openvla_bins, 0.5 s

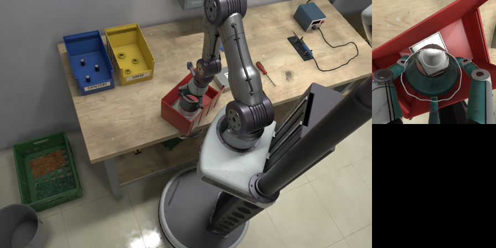R 27 -111 1161, -21 34 92, 97 18 16, 79, tips 0 -51 123, 38 22 123, -38 22 123. Camera 1052, 13 -50 -86

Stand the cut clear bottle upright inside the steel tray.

125 126 128 129 126 126 186 128 114 128 147 140 131 110 143 131
